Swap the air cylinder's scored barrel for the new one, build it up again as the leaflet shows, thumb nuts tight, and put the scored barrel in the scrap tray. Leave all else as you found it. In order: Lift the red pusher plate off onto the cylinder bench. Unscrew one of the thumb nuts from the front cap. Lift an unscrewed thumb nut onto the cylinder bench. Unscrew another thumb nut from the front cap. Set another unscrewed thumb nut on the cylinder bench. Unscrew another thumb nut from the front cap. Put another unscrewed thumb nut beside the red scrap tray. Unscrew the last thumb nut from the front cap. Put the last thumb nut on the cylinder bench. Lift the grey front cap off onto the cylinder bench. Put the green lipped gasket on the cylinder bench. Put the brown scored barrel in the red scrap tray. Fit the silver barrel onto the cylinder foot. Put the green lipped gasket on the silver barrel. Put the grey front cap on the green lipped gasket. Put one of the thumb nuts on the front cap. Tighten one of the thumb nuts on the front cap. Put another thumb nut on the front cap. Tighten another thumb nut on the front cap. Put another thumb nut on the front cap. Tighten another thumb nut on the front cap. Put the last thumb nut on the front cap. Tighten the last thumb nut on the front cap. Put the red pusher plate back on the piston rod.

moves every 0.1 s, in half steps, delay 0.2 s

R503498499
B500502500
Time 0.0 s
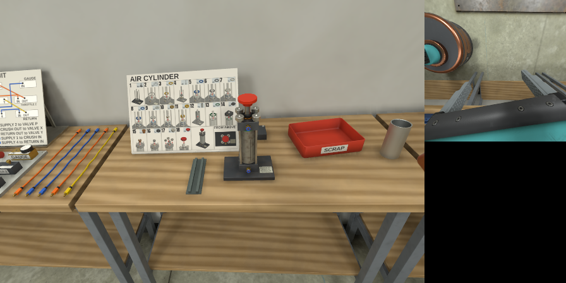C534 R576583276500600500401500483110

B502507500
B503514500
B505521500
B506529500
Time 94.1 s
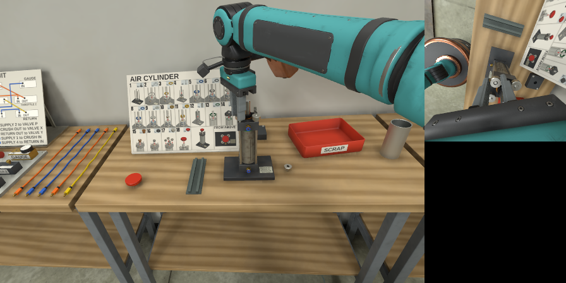C534 R511581398500600500443500582024

R505498496500406500500
R504498498500450500500
hold
hold
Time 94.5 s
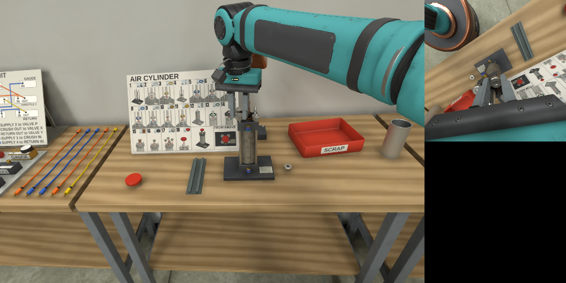C534 R512581397500600500404500527024

hold
R504498498500456500500
R504498498500422500507
R504498498500456500500
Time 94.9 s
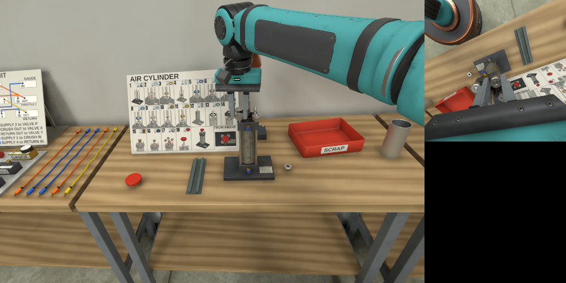C534 R512581397500600500403500523024

R501498498500528500510
R498498499500598500504
R497498498500632500500
R496498500500646500500
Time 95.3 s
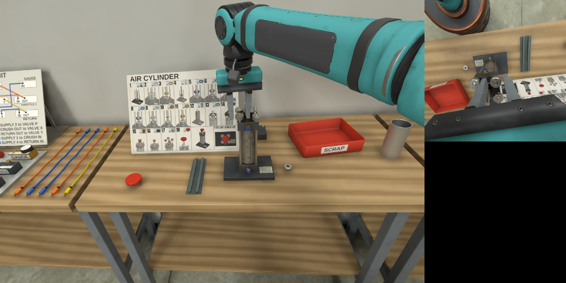C534 R512581397500600500400500509034

R497498501500648500500
R499498502500648500500
R501498503500648500500
R501498503498650499500
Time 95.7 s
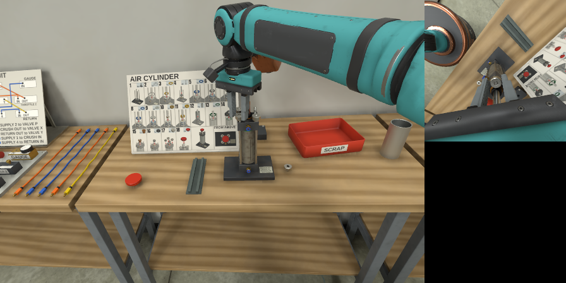C534 R511582398500600500437499577028

R501498503498644499497
R499498502498574499500
R501498498500484500490
R501498494500406500500
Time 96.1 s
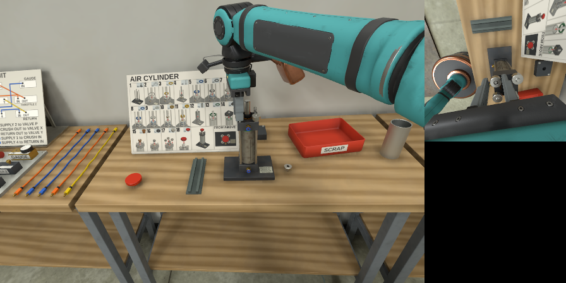C534 R511582398500600500513500599025

R501498494500366500500
R504498493500354500500
R504498493500350500492
R506498494500350500500
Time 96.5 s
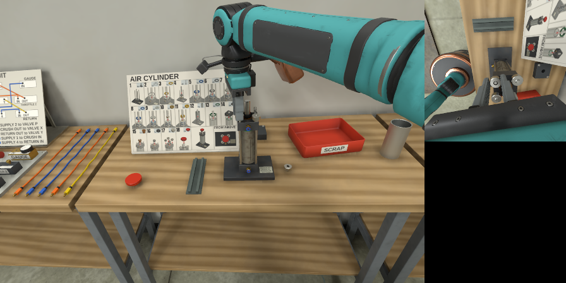C534 R511582398500600500469500595024

R506498494500352500500
R505498496500354500500
R507498497500358500508
R504498498500420500500
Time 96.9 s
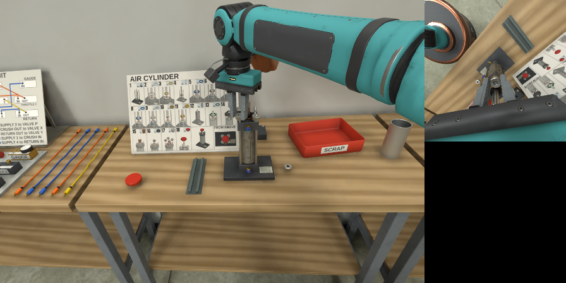C534 R511581397500600500409500541023

R502498497500506500510
R499498497502584501505
R498498499502628501500
R497498501500644500500
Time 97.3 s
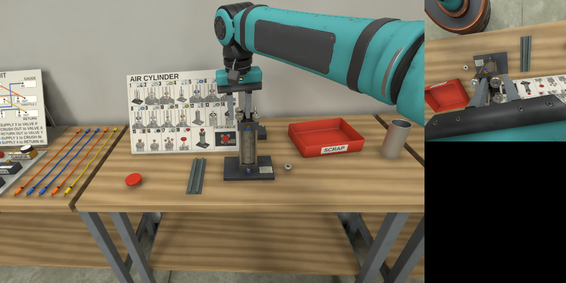C534 R512582397500600500400500506033

R496498502500648500500
R496498502500648500500
R499496502500648500500
R501496503500650500500
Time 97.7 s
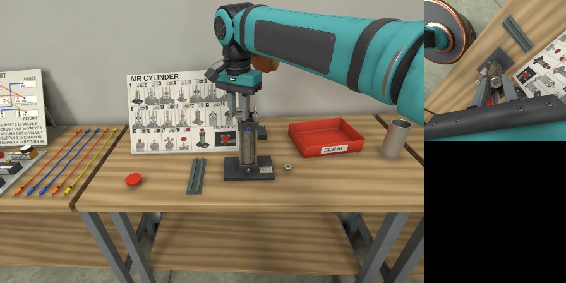C534 R511582398500600500434500575029

R501498503499648502496
R502498501498592499500
R501498498498502499491
R502498497498420499500
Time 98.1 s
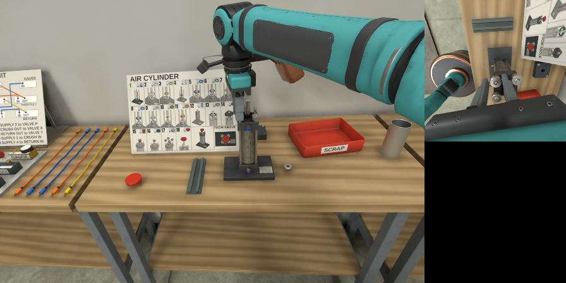C534 R511581398500600501510499600025

R501498494500372500500
R502498492500356500500
R504498493500350500494
R504498493500350500500
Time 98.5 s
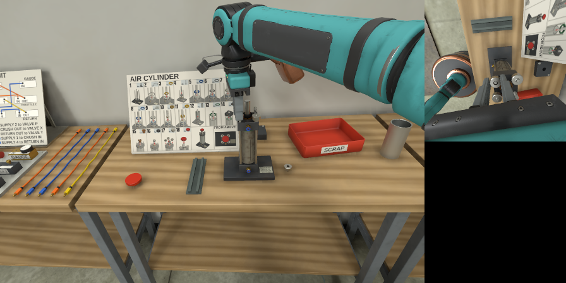C534 R511581398500600500473500596023

R506498494500350500500
R506498494500352500500
R507498497500354500500
R505498496500404500490
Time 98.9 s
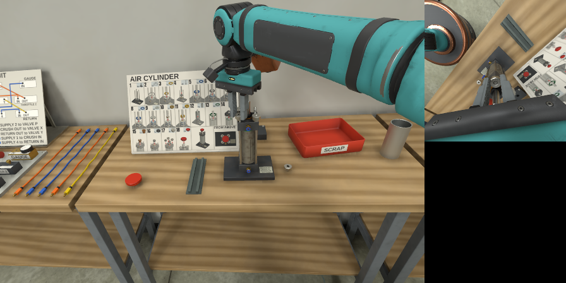C534 R511581397500600500410500544022

R502498497499490502500
R499498497499572502510
R498498499500622500506
R497498501500642500500
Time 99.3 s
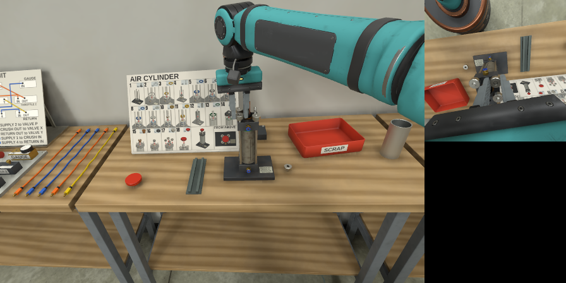C534 R512581397500600500400500503024

R497498501500648500500
R497498501500648500500
R499498502500650500500
R501498503498650499500
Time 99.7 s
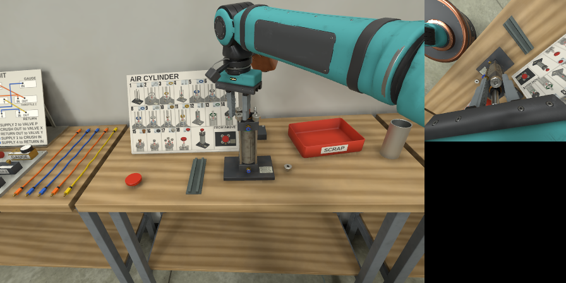C534 R511581398500600500430499572028

R500498504498650499500
R501498503498606499497
R500498500500520500500
R500498496500434500475
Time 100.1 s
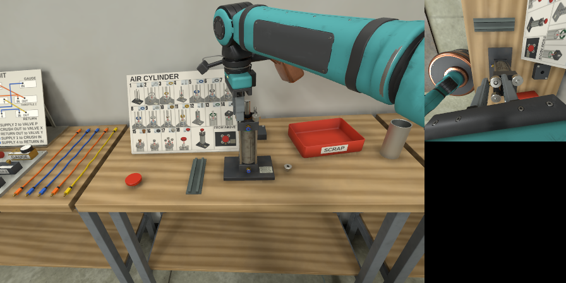C534 R511581398500600500506500600025

R501496494500378500500
R504496493500356500500
R504496493500352500500
R506494494500352500500
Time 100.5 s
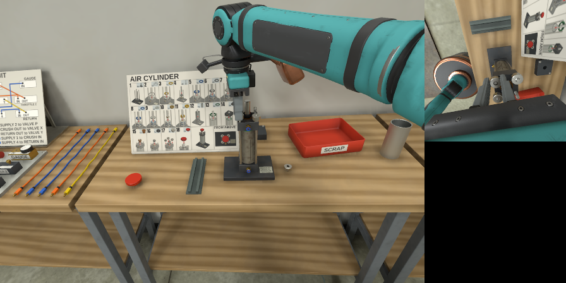C534 R511581398500600500477500597022

R506494494500350500500
R508494495500352500500
R507492497500354500500
R507492497500372500500
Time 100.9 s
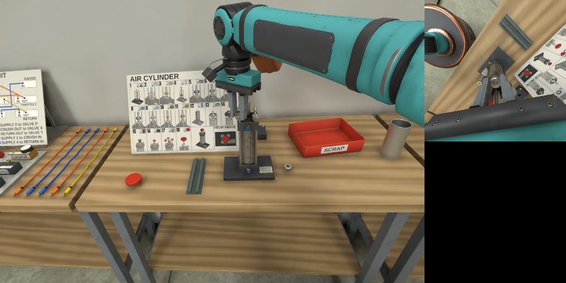C534 R511581397500600500412500548022

R504496498502414501500
hold
hold
hold
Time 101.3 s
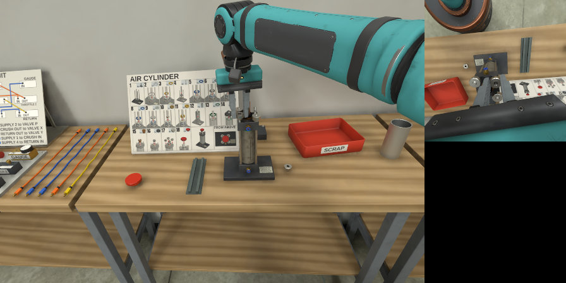C534 R512581397500600500401500485022

hold
R501476498
R501454498
R504440498
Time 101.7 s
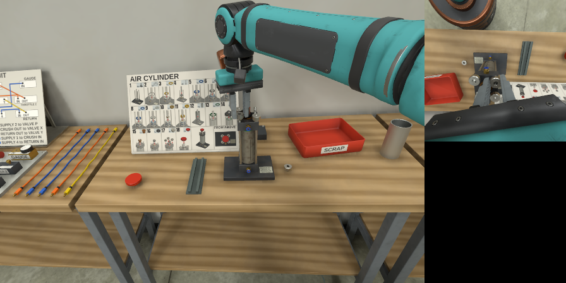C534 R512581397500600500402500482022

R512440495
R534450490498504499500
R562462481498506499500
R594488472500510500500
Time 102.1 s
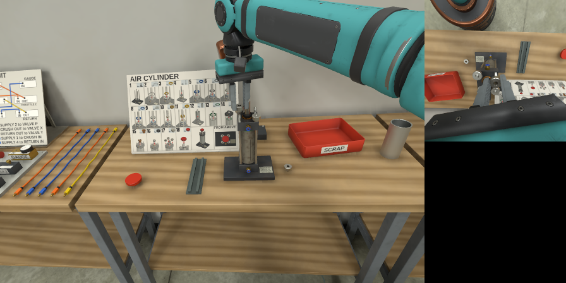C534 R513572397500600501402500482022

R615512466500512500500
R621546465500512500500
R614574468500512500500
R597602474501514498500
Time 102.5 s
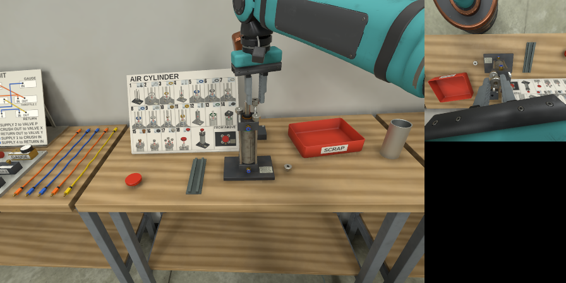C534 R527571393499600500401499488022

R579618477501514498500
R560630482501514498500
R546638485501514498500
R535642488501514498500
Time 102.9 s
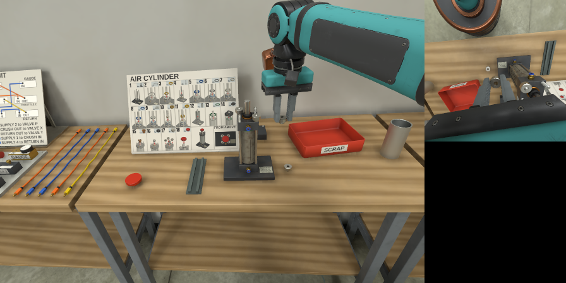C534 R542587389499600500400499495022

R527644490501514498500
R517638494500512500500
R512630495500512500500
R507610497
